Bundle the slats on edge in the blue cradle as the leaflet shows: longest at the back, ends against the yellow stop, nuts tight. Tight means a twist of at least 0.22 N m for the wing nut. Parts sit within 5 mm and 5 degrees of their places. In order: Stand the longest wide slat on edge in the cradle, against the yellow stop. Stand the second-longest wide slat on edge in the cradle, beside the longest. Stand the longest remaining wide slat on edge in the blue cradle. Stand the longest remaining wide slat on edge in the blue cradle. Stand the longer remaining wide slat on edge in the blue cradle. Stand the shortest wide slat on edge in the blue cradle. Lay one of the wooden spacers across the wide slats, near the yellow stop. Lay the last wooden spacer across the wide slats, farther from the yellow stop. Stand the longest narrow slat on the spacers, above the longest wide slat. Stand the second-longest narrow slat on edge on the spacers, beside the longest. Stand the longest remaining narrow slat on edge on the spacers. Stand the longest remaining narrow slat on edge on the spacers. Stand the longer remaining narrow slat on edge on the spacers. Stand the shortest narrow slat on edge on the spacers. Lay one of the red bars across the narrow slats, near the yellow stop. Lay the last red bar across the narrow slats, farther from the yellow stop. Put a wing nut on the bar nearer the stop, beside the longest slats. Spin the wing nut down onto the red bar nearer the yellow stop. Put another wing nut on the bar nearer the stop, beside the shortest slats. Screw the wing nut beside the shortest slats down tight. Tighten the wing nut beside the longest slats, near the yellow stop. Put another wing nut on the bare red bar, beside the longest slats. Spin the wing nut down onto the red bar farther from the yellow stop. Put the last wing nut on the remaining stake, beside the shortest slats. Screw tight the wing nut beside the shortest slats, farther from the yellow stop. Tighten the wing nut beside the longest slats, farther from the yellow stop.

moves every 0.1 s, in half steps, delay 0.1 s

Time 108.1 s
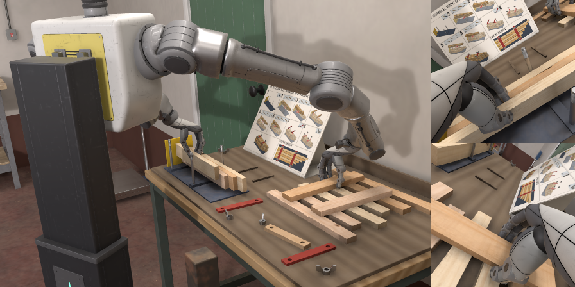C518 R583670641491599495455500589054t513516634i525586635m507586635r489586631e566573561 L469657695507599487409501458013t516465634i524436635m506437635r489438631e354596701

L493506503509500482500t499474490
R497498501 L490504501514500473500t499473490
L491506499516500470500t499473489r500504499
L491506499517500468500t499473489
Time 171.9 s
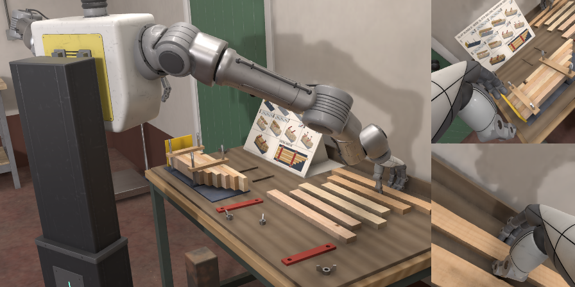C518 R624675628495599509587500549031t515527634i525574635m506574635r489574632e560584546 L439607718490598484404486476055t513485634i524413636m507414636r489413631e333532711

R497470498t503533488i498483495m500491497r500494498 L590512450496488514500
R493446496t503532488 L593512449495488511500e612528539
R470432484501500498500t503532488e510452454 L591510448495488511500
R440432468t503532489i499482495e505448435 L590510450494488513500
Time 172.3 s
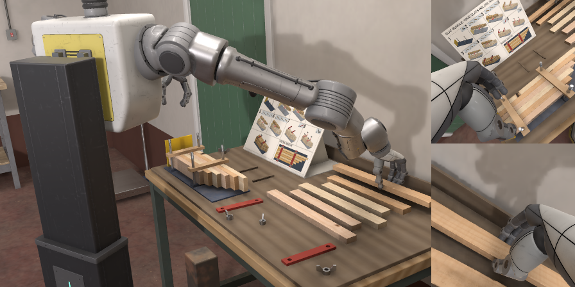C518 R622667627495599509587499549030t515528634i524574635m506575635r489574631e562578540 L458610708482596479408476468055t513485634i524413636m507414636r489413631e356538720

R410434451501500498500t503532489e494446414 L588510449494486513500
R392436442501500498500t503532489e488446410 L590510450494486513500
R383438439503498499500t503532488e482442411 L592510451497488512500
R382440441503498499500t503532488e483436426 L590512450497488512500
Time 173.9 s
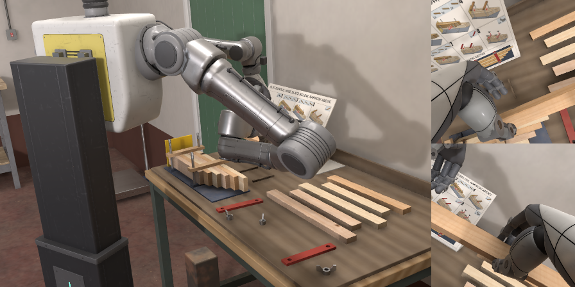C518 R536629633542580542567441545030t515528634i525574635m506574635r489574631e539604523 L524619672461581457436442450055t513485634i524413636m507414636r489413631e439548699

R425500616526492462500t502532488e455588614
R436500604524492465500t502532488e463564604 L497498498
R451500578518492476500t502532488e476540580
R468500551511494486500t502532488e486522553
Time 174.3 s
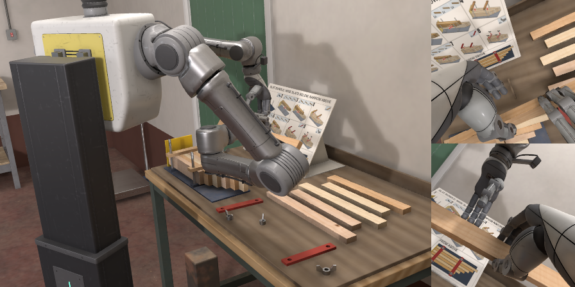C518 R524628655557560556548420537030t515528634i525574635m507574635r489574631e530620544 L524619672461581457436442450055t513485634i524413636m507414636r489413631e439548699

R484500525507496493500t502532489e495508527
Rt502532489e500500512
Rt502532488
R497498498t502532488
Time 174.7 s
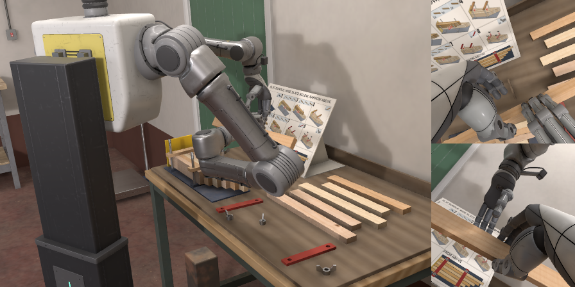C518 R522628658558557558545418535030t515528634i525574635m507574635r489574631e529621547 L524619672461581457436442450055t513485634i524413636m507414636r489413631e439548699

Rt502532488
Rt502532489
Rt502532489 L494498501
Rt502532488 L493498503
Rt502532488
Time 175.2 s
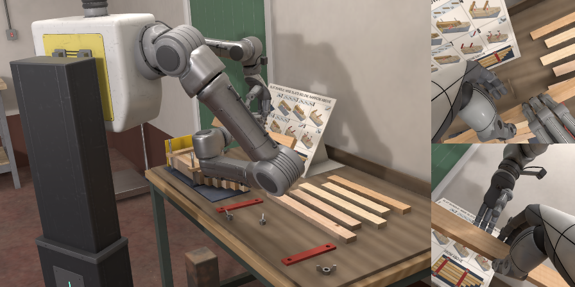C518 R522628658558557558545418535030t515528634i525574635m507574635r489574631e530621547 L524619673461581457436442450055t513485634i524413636m507414636r489413631e439548699

Rt502532488
Rt502532489
Rt502532489
Rt502532489 L493506493501502498500t501495500i500504499m500504499r500503500
Rt502532488 L486522484498506499500t501492500i500507499m500508499r500507500
Rt502532488 L482532479498508499500t502489500i500510500m500511500r500510500e498520499
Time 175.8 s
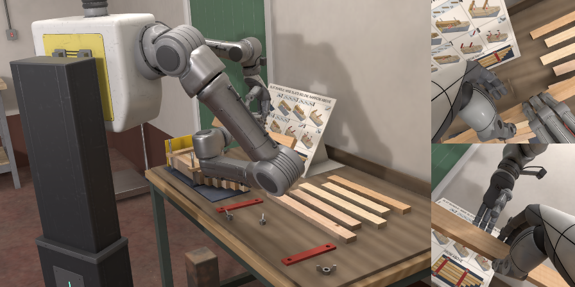C518 R522628658558557558545418535030t515528634i525574635m507574635r489574631e530621547 L523621671460581457435442451048t513481634i524417635m507417635r489416631e438549699

Rt502532489 L481530481t502489500i500511500m500511500r500511500e494516501
Rt502532489 L484520488t502490500i500511500m500511500r500511500e497510501
Rt502532489 L490510494t501491500i500511500m500511500r500511500
Rt502532489 Lt501491500i500510500m500505500r500510500
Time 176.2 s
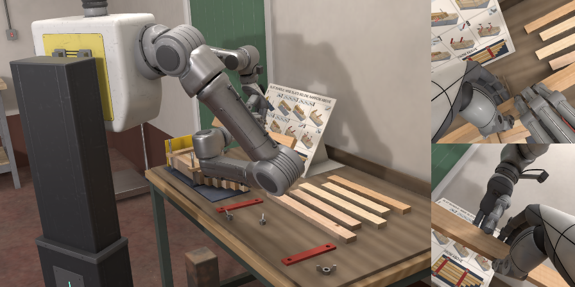C518 R522628658558557558545418535030t515528634i525574635m507574635r489574631e529620547 L520626669460581458434442453022t515469634i525430635m507431635r489429631e437551700

Rt502532489 Lt500498500i500504500m500505500r500505500
Rt502532489 Lt500497500m499500500r500504500
Rt502533489 Lt501490497i499506498m500504499r500502499
Rt502533489 Lt502477491i498513495m500506497r500503499
Rt501533489 Lt503468486i498519493m500510496r500505498
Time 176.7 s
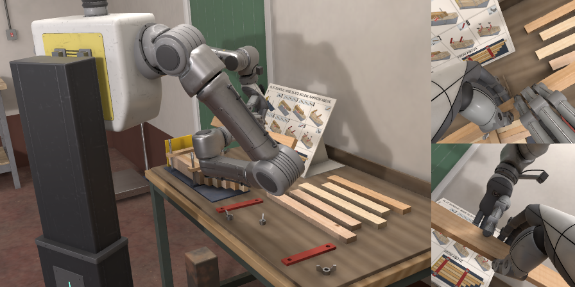C518 R522628658558557558545418535030t515528634i525574635m507574635r489574631e529620547 L520626669460581458434442453013t516464634i524435635m507435635r489435631e437552700

Rt501532488 Lt503470487i498518493
Rt501532488 Lt503470487i498519493m499510496
Rt501532488 Lt503470487i497518493
Rt501532488 Lt503470487
Rt501532488 Lt503470487
Rt501532488 Lt503471487
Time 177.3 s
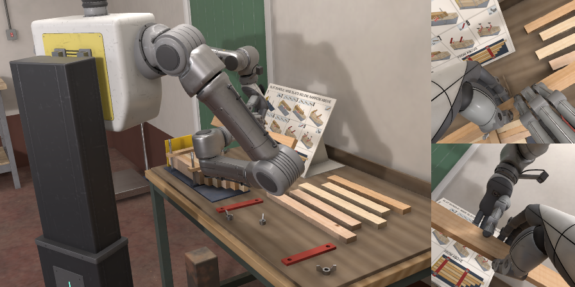C518 R522628658558557558545418535030t515528634i525574635m507574635r489574631e529620547 L520626669460581458433442453012t516464634i524436635m506435635r489435631e437552700

Rt501532488 Lt503471488i499517493
Rt500517496i499491498m500496499r500497499 Lt502472488m500509496
Rt500500501i500499500m500499500r500499500 Lt502472488
R494496499t500499500i500501500m500501500r500501500 Lt502472488
Rr500501500 Lt502473489i497516494
R495498497t500501499i500501500m500502500r500502500 Lt502473489m499508497
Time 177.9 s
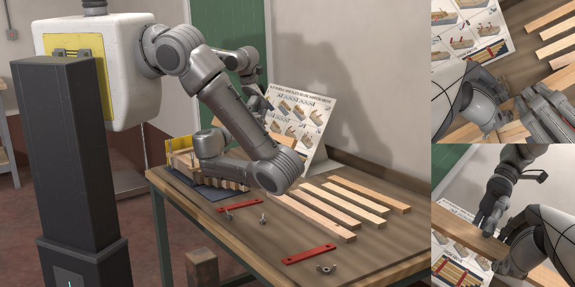C518 R522628658558557558545418535034t514525635i525575635m507575635r489575632e529620547 L520626669460581458434442452012t516464634i526436635m507435635r489435631e437552700

R495496497t500500499i500501500r500502500 Lt502473489i497515494
R491490488t500497500i500504500m500504500r500504500 Lt502474490
R482478472t500497500m500503500 Lt502474490r500504499
R489470449498502503500i500502500m500501500 L489494507t502475490
